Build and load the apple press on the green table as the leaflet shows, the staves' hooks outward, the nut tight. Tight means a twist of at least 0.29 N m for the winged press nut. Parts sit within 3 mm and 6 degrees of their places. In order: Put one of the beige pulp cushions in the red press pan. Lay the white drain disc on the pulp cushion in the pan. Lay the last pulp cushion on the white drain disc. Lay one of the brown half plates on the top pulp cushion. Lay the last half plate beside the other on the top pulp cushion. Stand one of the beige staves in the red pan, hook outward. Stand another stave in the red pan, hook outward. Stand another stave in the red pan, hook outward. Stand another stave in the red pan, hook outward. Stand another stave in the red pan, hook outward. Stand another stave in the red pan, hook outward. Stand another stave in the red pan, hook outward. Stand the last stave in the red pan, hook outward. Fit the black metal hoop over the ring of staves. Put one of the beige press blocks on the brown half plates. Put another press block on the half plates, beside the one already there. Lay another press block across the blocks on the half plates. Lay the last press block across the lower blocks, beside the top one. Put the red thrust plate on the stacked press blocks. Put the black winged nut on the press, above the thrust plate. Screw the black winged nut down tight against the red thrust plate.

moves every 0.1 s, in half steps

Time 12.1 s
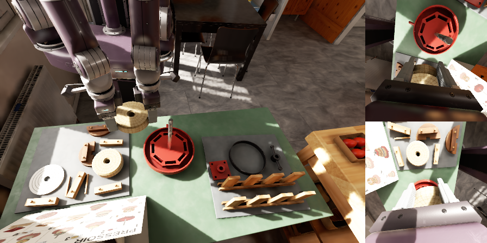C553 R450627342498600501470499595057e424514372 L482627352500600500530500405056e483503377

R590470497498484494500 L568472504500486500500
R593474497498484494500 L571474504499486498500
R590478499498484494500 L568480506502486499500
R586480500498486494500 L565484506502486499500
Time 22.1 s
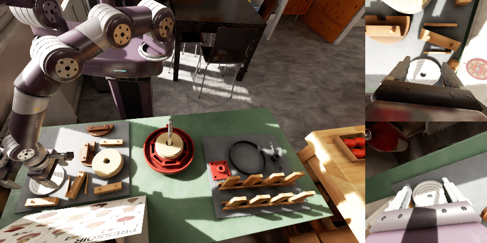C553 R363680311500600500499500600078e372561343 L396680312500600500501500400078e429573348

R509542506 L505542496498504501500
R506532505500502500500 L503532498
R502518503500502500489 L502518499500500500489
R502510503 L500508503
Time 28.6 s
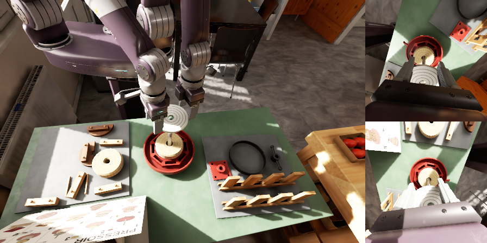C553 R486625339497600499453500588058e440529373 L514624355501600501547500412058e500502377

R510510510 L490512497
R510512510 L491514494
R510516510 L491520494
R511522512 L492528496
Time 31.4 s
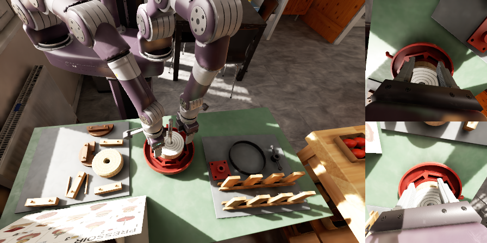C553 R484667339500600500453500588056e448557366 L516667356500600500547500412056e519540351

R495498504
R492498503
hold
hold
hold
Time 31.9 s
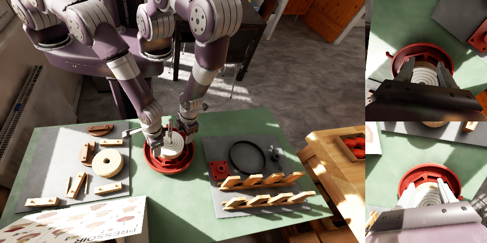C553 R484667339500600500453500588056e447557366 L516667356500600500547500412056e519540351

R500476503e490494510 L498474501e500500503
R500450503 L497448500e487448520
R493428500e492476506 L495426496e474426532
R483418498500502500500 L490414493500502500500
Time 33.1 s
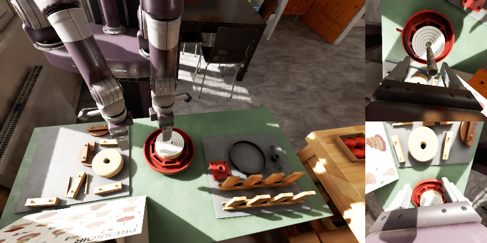C553 R458643335501600500471500596078e426532368 L493643346500600500529500404078e490517352

R412532504501522502500e472496476 L412532474500524500500
R416536509501524502500e471506479 L412536477500524500500
R418540507498524501500 L413540475498524501500
R418542505498524501500 L415542471498524501500
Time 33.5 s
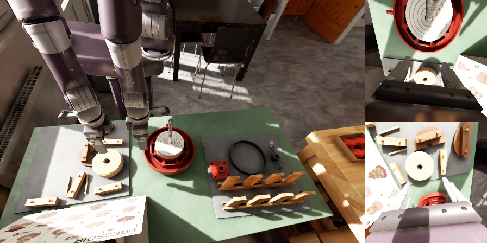C553 R439651336501600500488500599078e419533363 L474652341501600500512500401078e472526346

R422548504498524501500 L419546469500524503500
R429554499498524501500 L421552462498526501500
R444558492500524500500 L433554458498524501500
R460560487500522500500 L449554456498520501500
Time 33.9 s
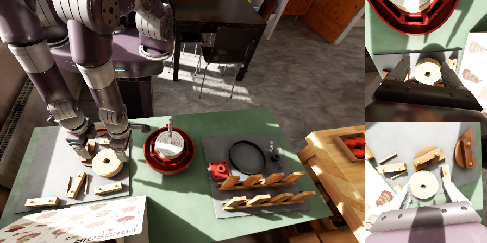C553 R422664335501600500509500600078e412541356 L456665333500600500492500400078e459538341

R478554487500514503500 L471550465500514500500
R492544489498506501500 L487542477498508501500
R499530496 L497530492497504500500
R501518502498502501500 L500518500
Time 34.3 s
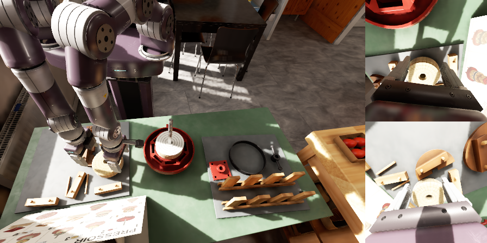C553 R419674333501600500515499599078e411550352 L452674327500600501485501401078e456548338

R500508503 L498508501
hold
Le513506523
hold
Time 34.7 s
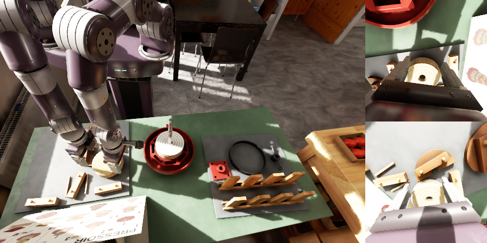C553 R419675333500600500516500599078e412551351 L452676327500600500485500401078e456549338

R501498502 Le513504523
Le513508523
R501498502 L502500503
R503498500 Le514506522
L501498502
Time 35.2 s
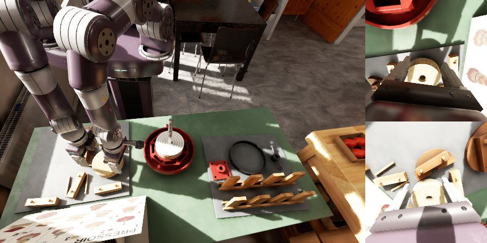C553 R419675333500600500516500599078e412551352 L452676327500600500484500401078e456550338

hold
hold
R500518500 L500514500500502500500
R502536499 L500532500
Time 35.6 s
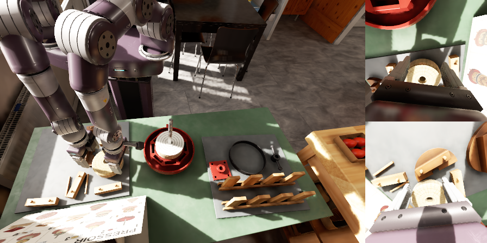C553 R419678332500600500516500599078e412553351 L452678327500600500484500401078e456551338

R501542502 L500538500
R500540503 L501538502
R500530503 L500530503
R500518503500500500489 L500518503498500501489
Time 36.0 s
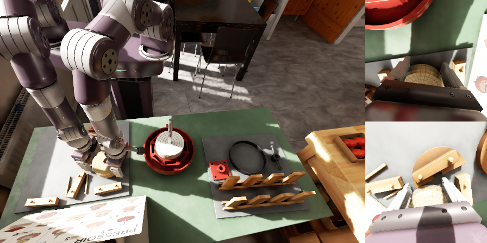C553 R420686332500600500516500599078e413561349 L452685327500600500484500401078e456559337

R502506503e502508496 L498508504e501510504
R506500501500500500483 L495502504500500500483
R506498498 L495498504
R508498494 L492498503
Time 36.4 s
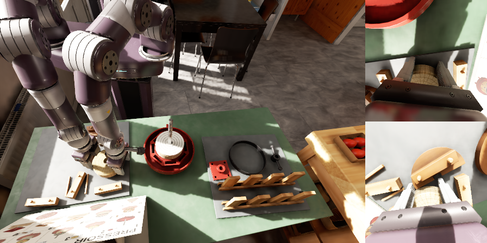C553 R419687333499600501516499599060e413562349 L452687327500600500485500401056e456560337

R510498493 L491498502
R512498493 L490498503
R512498493497498500506
R511496492 L490496503
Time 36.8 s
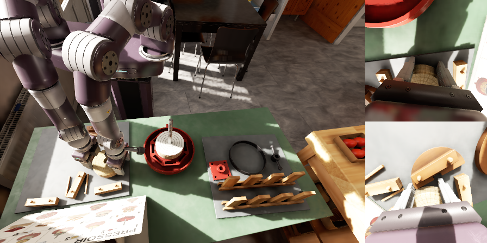C553 R419687333499600501517499599060e413562349 L452687327500600500485500401056e456560337

R512486493 L490486503
R514472492 L491474504
R514462492 L491464504
R514458492 L491460504
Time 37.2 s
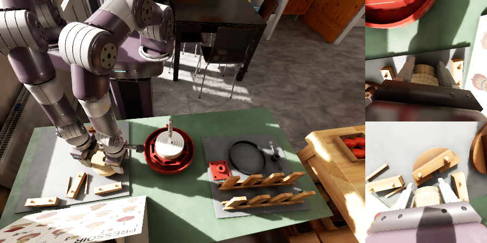C553 R420682333499600501517499599060e413558350 L452681327500600500485500401056e456556338

R513462490 L490466503
R513472490 L490476503
R513482490 L491486502
hold
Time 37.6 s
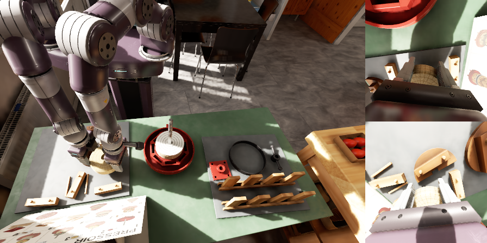C553 R420678333499600502517499599060e413553351 L452678327500600500485500401056e456551338

hold
hold
R520482493498496497500 L496484505498502501500
R527470492498494497500 L506470508498500501500
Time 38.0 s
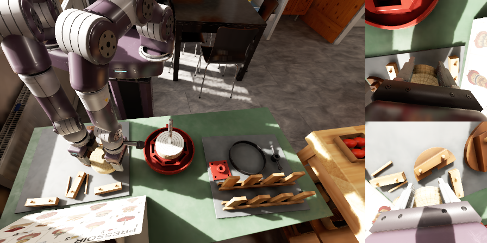C553 R421676333499600501516499599060e413552351 L453676327500600500487500401057e457550338

R537458492496492498500 L516458508498498501500
R544448495498488497500 L524450512500496500500
R554438494498486497500 L532438513500494500500
R560432497496484498500 L536430515500490500500
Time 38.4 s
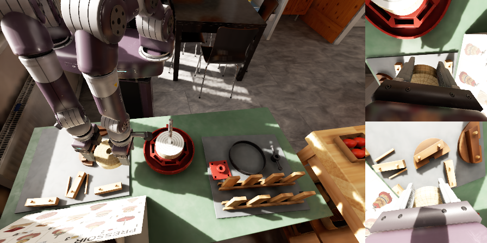C553 R428665333499600501509499600060e416544355 L461665330500600500494500400057e463540340

R566428500496482498500 L537424519500488500500
R567428502498482497500 L536422521500488500500
R568428501498482497500 L536422518500488500500
R567430499498480497500 L538424517501486502500
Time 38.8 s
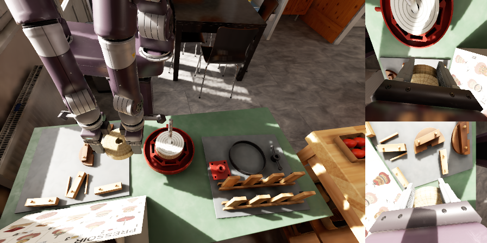C553 R439649334499600502497498600060e420533362 L472649334501600500505500400057e473525347

R566434500498478497500 L539428521500486503500
R566434505498480497500 L539434525500486503500
R570432507498480497500 L540436530501486502500
R575432506498480497500 L540436530501484502500
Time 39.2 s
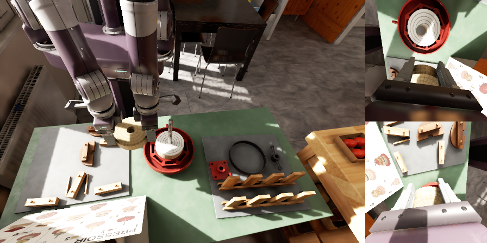C553 R450637335498600501485498599060e423525368 L483637339501600499517499401057e482512358

R578434506496478495500 L541436531501484504500
R579438508498480494500 L543438533501486504500
R581446511498480494500 L545444533501486502500
R586452515498480494500 L550450532501486502500
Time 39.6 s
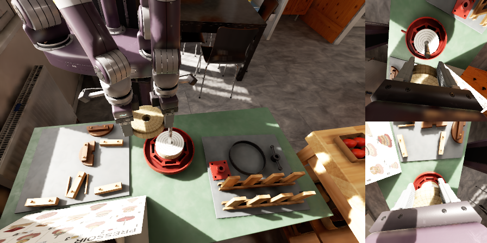C553 R466624337498600501469499595060e427522372 L497623347501600499533499406057e489502372

R588460516499482496500 L550458530502488503500
R588468516499484496500 L549468525502490503500
R581482517498486494500 L543482523500492503500
R568494516498488494500 L534494522500494503500
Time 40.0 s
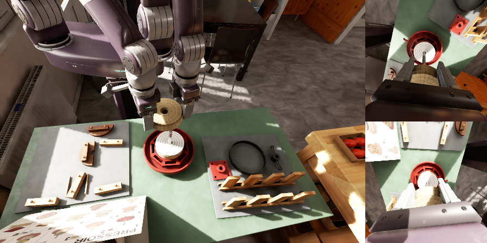C553 R480619339497600501459498591060e434524374 L511618352501600499543499410057e495499380

R554504514498490494500 L522502519
R540510510498492494500 L511510512501500504500
R528510504 L499512506
R518508504 L490510503
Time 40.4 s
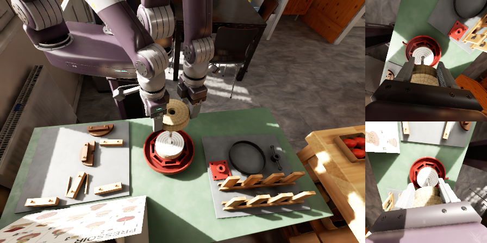C553 R485622340498600501456499590060e438527374 L515621354501600499546499411057e499500379

R514502505
hold
L485496504
hold
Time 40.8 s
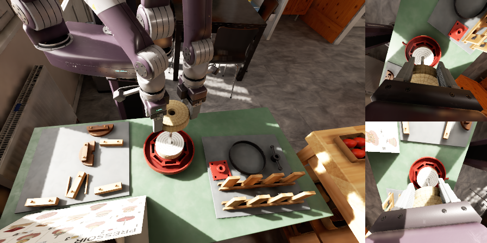C553 R485623340498600501456499590060e439528374 L515622354501600499546499411057e499501378

hold
R509496506 L484500502
R506500505 L480504503
R506504505 L481508502
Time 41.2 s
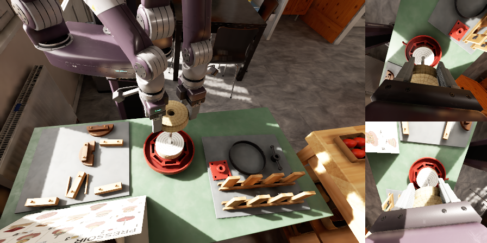C553 R485624340498600501456499590060e438528374 L515623354501600499546499411057e500501378

R511506504 L484510502
R514510505 L485512504
R514514505 L486514505
R511522504 L485522504
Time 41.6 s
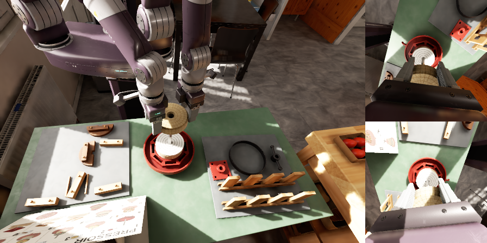C553 R485627340498600501456499590060e439530373 L514626354501600499546499411057e501503375

R511534504 L486534501
R511552504 L484554499
R512568503 L486570498
R516576501 L486578498
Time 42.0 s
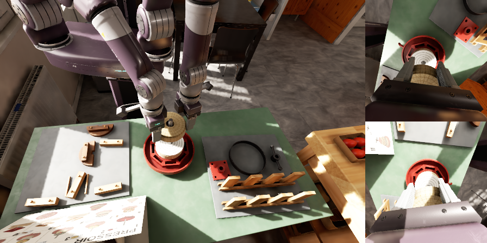C553 R484641340498600501456498590060e442537371 L514641354500600499546499411057e507513365

R517578499 L487578500e523572445
R517576502e515532496 L487572502e519572453
R514572505 L485568504500506500500
R512562506 L484560502
